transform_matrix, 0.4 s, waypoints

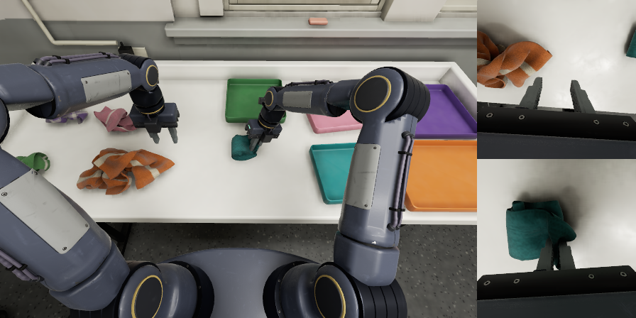R 537 -56 22, -7 28 -96, 25 -92 -29, 8. L 463 216 162, 0 -1 -100, 1 -100 1, 44. Base. Head 0 56. Camera 44 0 681, 56 0 -83, 0 -100 0
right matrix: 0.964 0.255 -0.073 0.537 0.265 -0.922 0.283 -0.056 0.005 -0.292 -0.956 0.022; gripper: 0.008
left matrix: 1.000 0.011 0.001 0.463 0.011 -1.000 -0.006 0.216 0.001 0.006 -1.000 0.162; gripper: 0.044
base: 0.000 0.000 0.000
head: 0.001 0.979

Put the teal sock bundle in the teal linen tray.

right matrix: 0.975 0.216 -0.057 0.528 0.224 -0.943 0.246 -0.060 -0.001 -0.253 -0.968 0.144; gripper: 0.006
left matrix: 1.000 0.012 0.001 0.463 0.012 -1.000 -0.005 0.216 0.001 0.005 -1.000 0.162
head: 0.000 0.979
